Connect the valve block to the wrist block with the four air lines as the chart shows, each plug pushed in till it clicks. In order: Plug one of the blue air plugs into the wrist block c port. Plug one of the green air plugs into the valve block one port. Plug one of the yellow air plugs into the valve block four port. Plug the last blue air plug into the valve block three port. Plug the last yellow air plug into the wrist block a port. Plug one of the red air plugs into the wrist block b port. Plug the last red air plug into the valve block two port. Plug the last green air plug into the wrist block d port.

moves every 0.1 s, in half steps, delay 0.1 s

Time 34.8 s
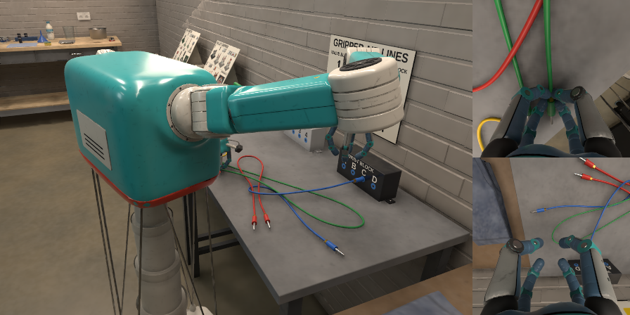C526 R565590444500600500542500591037t500475624i525500623m500525623r475500623e545534374 L482650536497600502516503401010t500509620i509500620m500486622r486500622e437585590

L498490500i466500468
L498480500t500475480r540500463
L500466500t500477482i468500472m500539467r538500467
L502454500500502500500t500482488i474500480m500533476r533500476
L505448508500510500500t500483488i475500481m500533477r532500477
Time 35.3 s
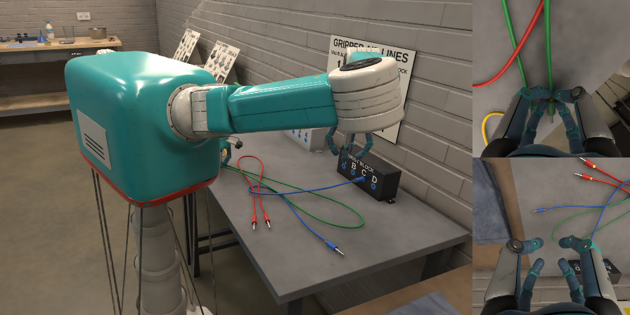C526 R565590444500600500542500591037t500475624i525500623m500525623r475500623e545534374 L482645536497600502516503401010t500509620i509500620m500485623r486500622e437584590

L510450521500520500500r532500477
L517462536500532500500t500483488i475500481m500532477r532500477e497458516
L524474550500544500500t500483489i475500482r531500478
L531484563500556500500m500532478
L536490573502562500500i476500482
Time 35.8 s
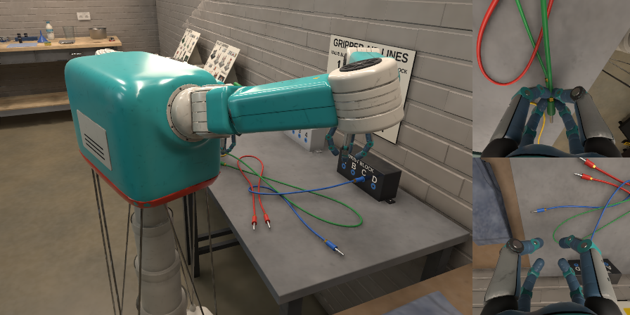C526 R565590444500600500542500591037t500475624i525500623m500525623r475500623e545534374 L487635546498600503487503401011t500509621i509500621m500485623r486500623e437574594

L536494571502562500500i476500483m500531479r531500479
L535496563502558500500t500484489i477500483r530500480
L528496551502548500500t500484490i477500484m500530480
L521496540502536500500i478500484r529500480
R498496498 L512496527500524500500t500485490i478500485m500529481r529500481
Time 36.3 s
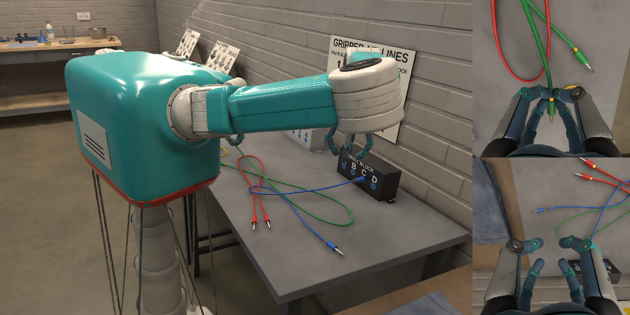C526 R565590444500600500542500591037t500475624i525500623m500525623r475500623e545534374 L496635563499600505440504420011t500509621i509500621m500485623r486500623e435569596

L507496517500516500500
Li479500486r528500482
L500496500t500485491m500528482
Lt500486491
hold
Li480500486m500527483r527500483
L498496500 B500500499
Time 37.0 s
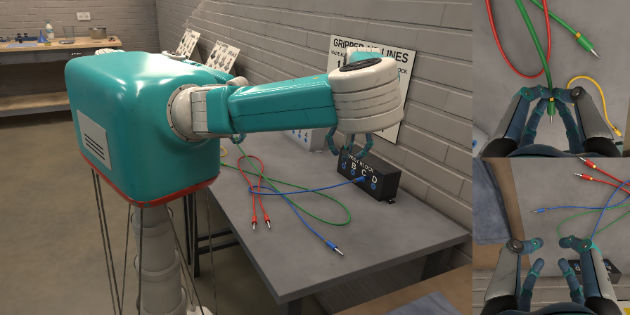C526 R565590444500600500542500591037t500475624i525500623m500525623r475500623e544534374 L498635566499600505432504427011t500509621i509500621m500485623r485500623e435569596

R498496498 Li480500487 B500500498
R499496494 L496496502 B500500495
R497496492500502500500 L494496501 B500500492
R495498488 L494496500 B500500490
R495498488500502500500 L492496501500498500500 B500499489
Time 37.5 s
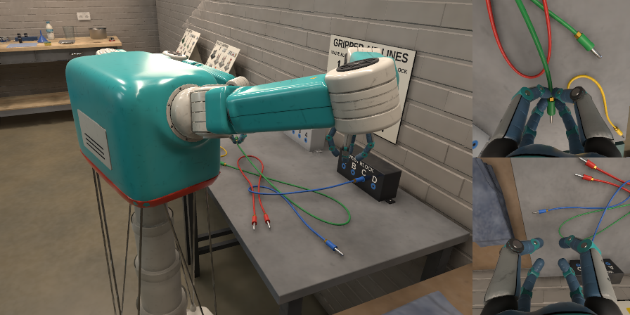C526 R565590441500600500544500590037t500475624i525500623m500525623r475500623e543534373 L498635566499600505431503427011t500509621i509500621m500485623r485500623e435568597

R497498490 L490496503500496500500 B500499488
R498496492 L488498505500496500500 B500499486
R498496492500502500500 L486498507500496500500 B500498485
R498498490 L482496507500494500500 B500497484
R498498492 L480496509500494500500 B500497483
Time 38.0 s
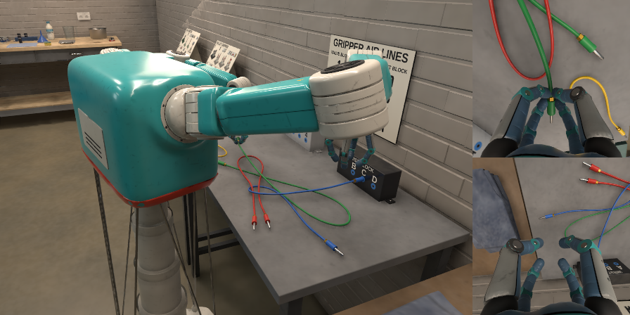C526 R562590433500600500550500587037t500475624i525500623m500525623r475500623e536533367 L499635565499600505430503428011t500509621i509500621m500485623r485500623e438568598

R498498492 L480496512500494500500 B500496481
R498498492500502500500 L480498510500494498500 B500495480
R500498492 L478498510500494500500t500487492 B500495480
R500496492 L474496513500492500500 B500494479
R500496492 L473496515500492500500 B499493478
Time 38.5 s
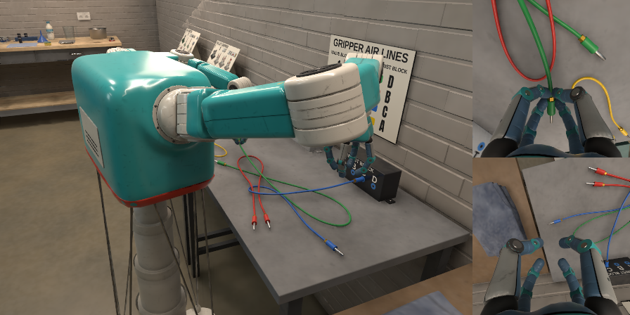C526 R559590423499600500557500582037t500475624i525500623m500525623r475500623e527533359 L500635564500600505430503429011t500509621i509500621m500485623r485500623e442568602

R498498492 L473498514500492500500r526500484 B499492478
R497498492 L471496514500490500500i481500487e477490514 B499491476
R499498492 L471496515500492500500m500527484 B499490477
R501496494 L472496517500492500500 B499489476
R501494496500502500500 L470496516500490500500 B499489476
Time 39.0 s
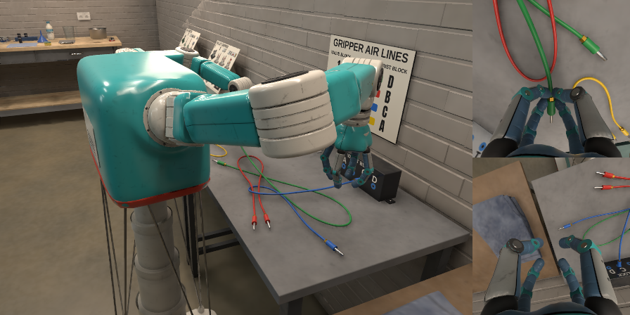C526 R554590411499600500564500577037t500475624i525500623m500525623r475500623e515534352 L501635564500600505429504430011t500509621i509500621m500485623r485500623e446566606

R499496496 L468496517500490500500 B498488476
R499498496 L468496517500490500500m500526484 B498487476
R497498492 L468496516500490500500i481500488 B499486474
R498496492 L470496514500492500500 B499485476
R503498497 L471498517500492500500 B499484477
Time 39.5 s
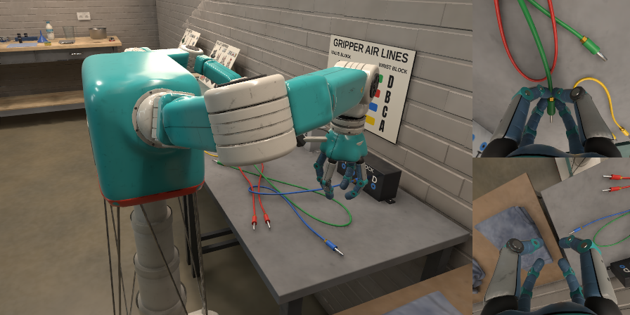C526 R548590400499600500571500570037t500475624i525500623m500525623r475500623e502533346 L501635564500600505429504429011t500509621i509500621m500485624r485500623e451565610

L467498516500490500500i482500488r525500485 B499483476
R499496496 L467496515500490500500 B499482478
R501496496 L469496517500492500500 B499481478
L471496515501492502500 B500481478
R499498498500498500500 L473496513501492502500 B500480479
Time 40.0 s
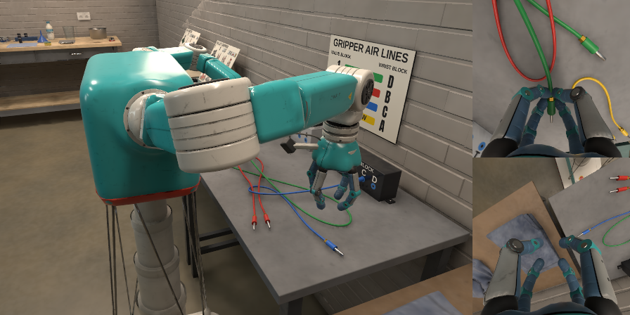C526 R542590391499600500577500564037t500475624i525500623m500525623r475500623e491533341 L500635564500600505429504429011t500509621i509500621m500485624r485500623e453564614

R501498497 L475498513500492500500t500488492 B500479481
R502496499 L473498514500492500500 B501478481
L474496511500492500500 B501478482
R503496501500498500500 L476496511500494500500 B501477486
R505496502 L477496513500494500500t500487492 B502477484
